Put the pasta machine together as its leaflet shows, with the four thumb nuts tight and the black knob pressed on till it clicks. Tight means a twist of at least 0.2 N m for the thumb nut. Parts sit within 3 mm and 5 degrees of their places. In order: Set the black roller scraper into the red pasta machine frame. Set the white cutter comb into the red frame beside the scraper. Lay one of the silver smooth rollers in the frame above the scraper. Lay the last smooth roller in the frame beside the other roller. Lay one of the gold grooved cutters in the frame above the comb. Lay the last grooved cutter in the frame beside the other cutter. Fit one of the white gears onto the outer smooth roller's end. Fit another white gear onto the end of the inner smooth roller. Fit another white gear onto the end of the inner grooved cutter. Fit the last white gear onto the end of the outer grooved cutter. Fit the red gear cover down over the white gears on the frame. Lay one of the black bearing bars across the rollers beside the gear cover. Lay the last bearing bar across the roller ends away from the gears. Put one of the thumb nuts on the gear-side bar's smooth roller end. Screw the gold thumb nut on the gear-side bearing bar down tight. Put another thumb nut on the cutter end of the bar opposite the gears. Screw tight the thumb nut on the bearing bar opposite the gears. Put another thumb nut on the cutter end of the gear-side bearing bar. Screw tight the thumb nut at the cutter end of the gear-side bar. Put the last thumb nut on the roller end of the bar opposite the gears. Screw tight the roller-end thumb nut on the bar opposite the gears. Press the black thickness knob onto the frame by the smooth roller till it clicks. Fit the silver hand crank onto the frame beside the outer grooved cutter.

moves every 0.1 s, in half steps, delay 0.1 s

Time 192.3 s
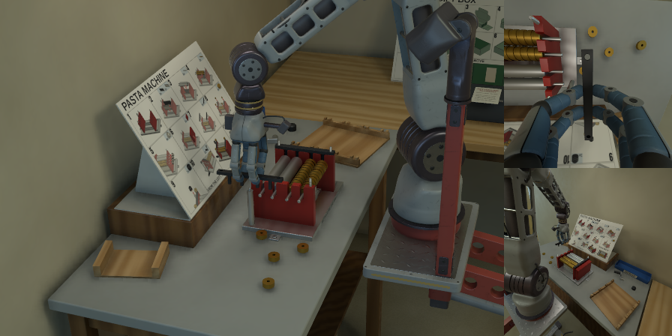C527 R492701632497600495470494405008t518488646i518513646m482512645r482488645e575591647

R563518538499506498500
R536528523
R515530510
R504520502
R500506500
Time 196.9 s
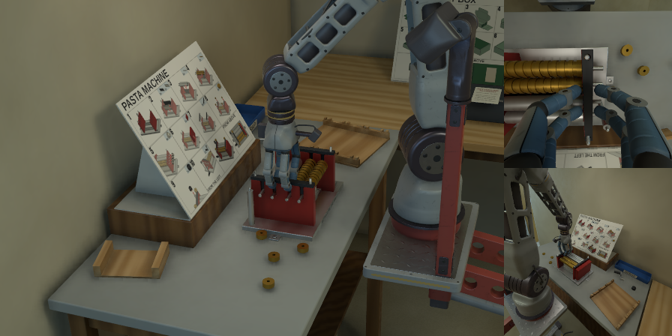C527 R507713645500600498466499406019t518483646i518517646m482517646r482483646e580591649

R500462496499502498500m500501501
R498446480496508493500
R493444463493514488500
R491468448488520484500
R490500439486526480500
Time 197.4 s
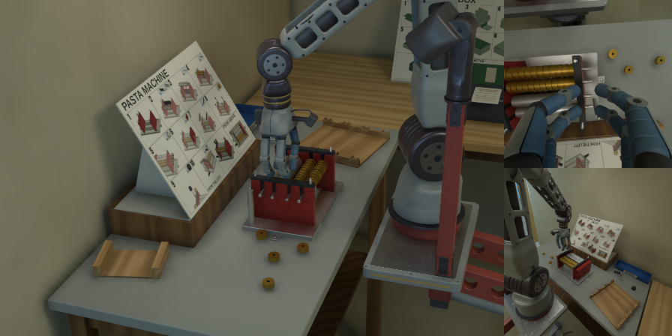C527 R507702640506600495460498408020t518482646i518518646m482518647r482482647e584590649

R488528435485528478500
R489542433485526478500
R488552435485526478500
R490556434484526479500
R488560435484528479500
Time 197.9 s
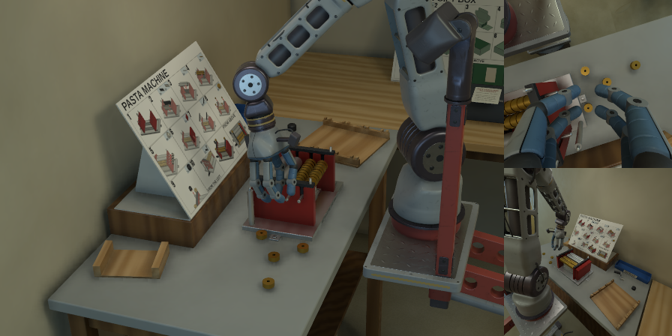C527 R504711622522596480438497421020t518482646i518518646m482518647r482482647e567593646

R491562436485526481500
R492562447488522484500
R494560462491516489500
R497550479493510492500
R499538491
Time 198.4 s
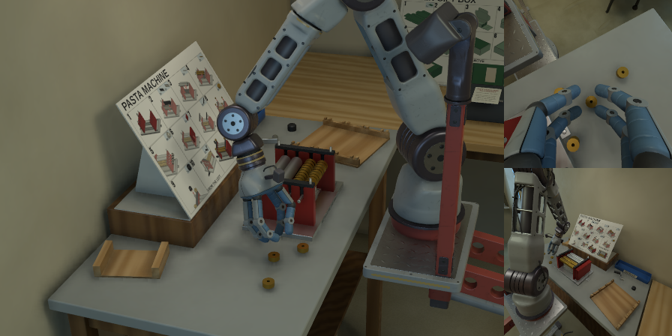C527 R503727608530589465424500435020t518482646i518518646m482518647r482482647e545601641

R499520498
hold
hold
hold
R500510496500502500500t500496500i500504500m500504500r500496500
R499520494t500494500i500506500m500506500r500494500
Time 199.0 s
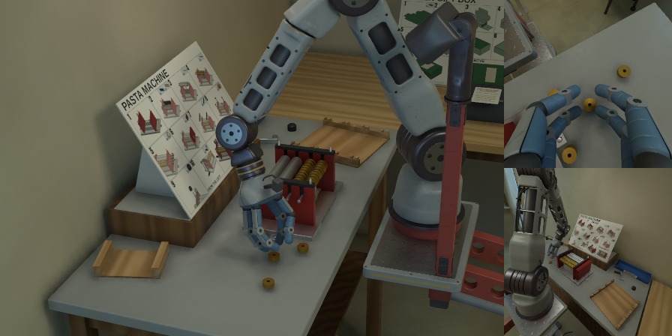C527 R502730607530588464424500435020t518482646i518518646m482518647r482482647e542602641

R499530494
R501532495
R501528495
R501516497
R500508500
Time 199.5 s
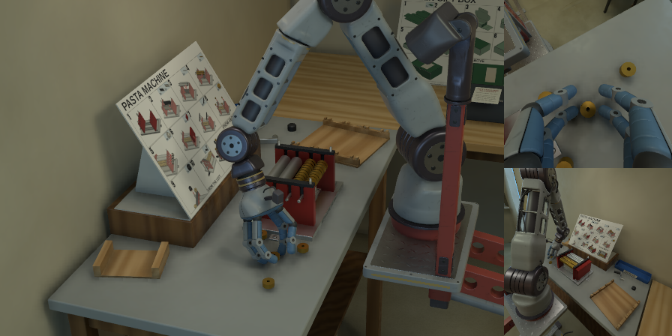C527 R503736606530588464423500436032t518476646i518524646m482524647r482476646e538604639

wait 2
R500502500t500503500i500497500m500497500r500503500
R500498500t500504500i500495500m500495500r500504500
Rt500504500
Rt500504500i500495500m500495500r500504500
Rt500504500i500495500m500495500r500504500
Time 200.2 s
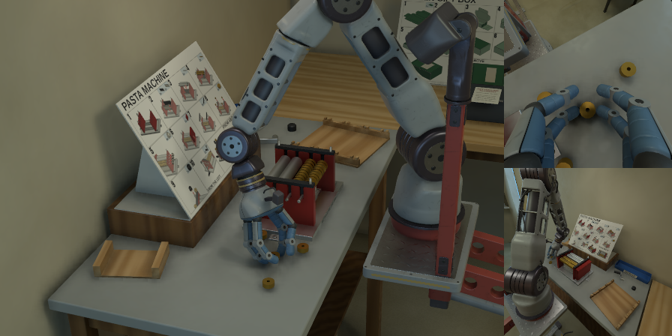C527 R503736606530588464423500436023t518480646i518520646m482519646r482479646e538604639

Rt500504500i500495500m500499500r500504500
Rt500504500i500495500m500501500r500499500
Rt500504500i500495500
Rt500504500i500495500
Rt500504500i500495500
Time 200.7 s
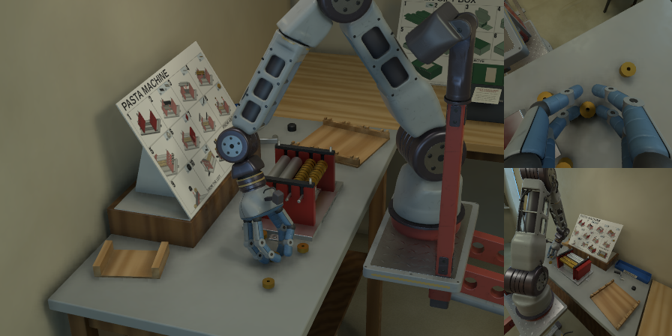C527 R503736606530588464423500436009t518487646i518512647m482520647r482479647e538604639

Rt500504500i500495500
Rt500504500i500495500
Rt500504500i500495500
Rt500504500
Rt500501500i500497499m500496499r500503500
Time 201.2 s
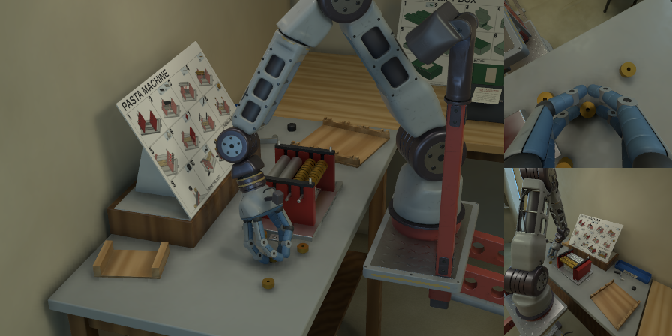C527 R503736606530588464423500436000t518493647i518506647m482520647r482479647e538604639

Rt500506497i500490495m500489496r500510497
Rt500511494i500483491m500482493r500517494
Rt500514493i500479489m500479492r500521492
Ri500480489
hold
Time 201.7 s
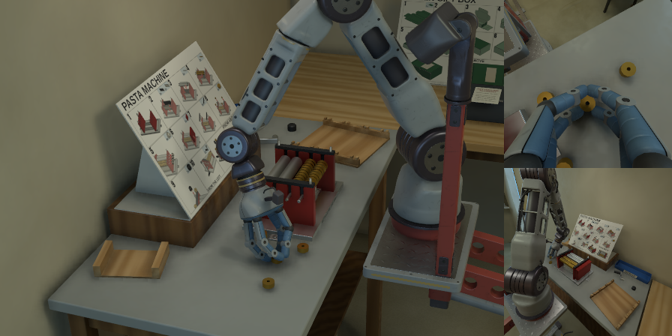C527 R503736606530588464423500436000t518494646i518504646m482506642r482492643e538604639

Ri500480489m500492497r500508497
R500496500t500500501i500500501m500508505r500493505
R501482502t500502500m500504504r500496504
R500462504500502500500t500503500i500499500m500502503r500499503
R501438513500510500500m500497501r500503501
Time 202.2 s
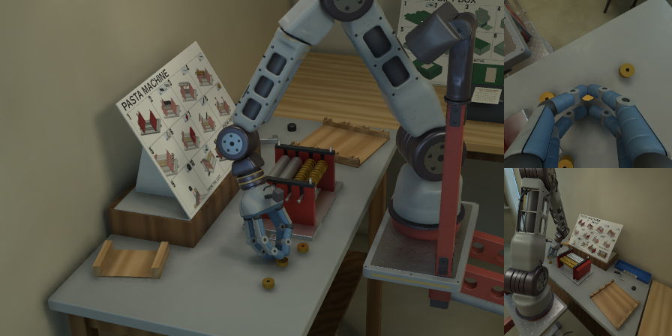C527 R503732606530588464423500436000t518493647i518507648m482509646r482489646e541603640

R501422525500518500500m500496501r500504501
R501414538500524500500m500496500r500505500
R502412547500530500500t500506498i500492497m500495498r500505498
R502416556500534500500t500510495i500485493m500489494r500512494
R503422565500536500500t500513493i500481490m500485491r500516491
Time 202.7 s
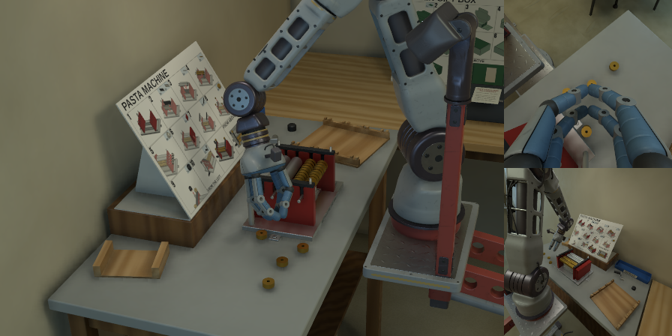C527 R503711616520588458410499456000t518495647i518506648m482505646r482493647e562594647

R503436574500536500500t500514493i500480489m500484491r500517491
R504448583500536500500t500515492i500478487m500482490r500518490
R502464591499536498500t500514493i500478488
R503474597499536498500
R503484602502534499500
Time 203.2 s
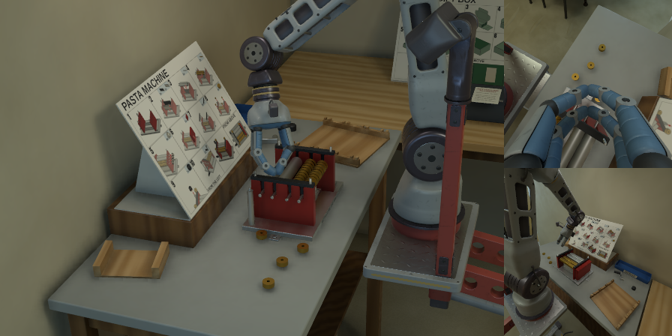C527 R503698638506588453401500487000t518496647i518506647m482505646r482494646e577591652

R501490603503534501500
R500496604502534499500
R502496605502534499500
R502496605502534499500
R503496602502532499500
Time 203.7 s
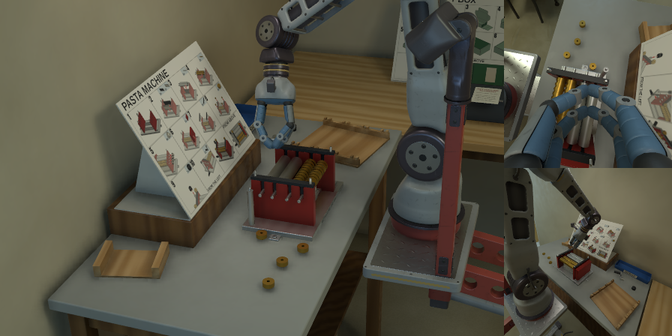C527 R503696662492588453401500515000t518496647i518506647m482505646r482494646e579591654

R501510590502528499500
R500520569502522499500
R500528539500514500500
R500528516
R500520504
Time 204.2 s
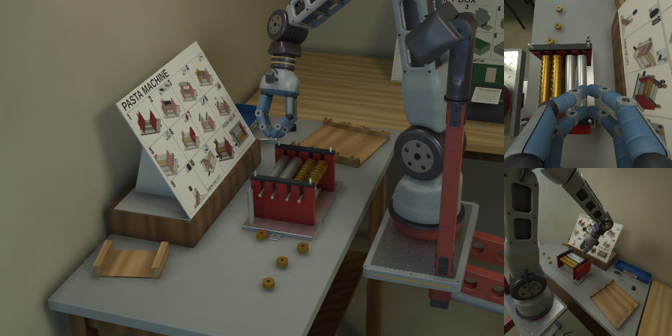C527 R503701680484588455406500535000t518496647i518506647m482505646r482494646e575592661

R498508501503500501500
hold
hold
R501494481m500483491
R500486461500498500500t500506496i500487493m500491495r500509495
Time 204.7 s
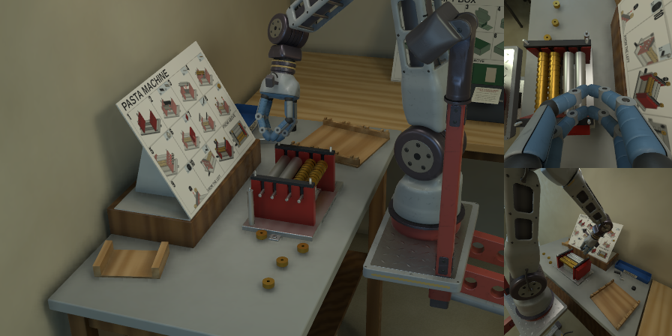C527 R503702680483588456406499535000t518496647i518506647m482505646r482494646e575592661

R501480437500496500500t500492499i500505498m500507499r500494499
R501482421500494500500t500484500i500517500m500517501r500483501
R504488406500494500500t500483501i500518501m500518502r500483502
R502498400497494499500
R502508395497494499500i500506500r500495500
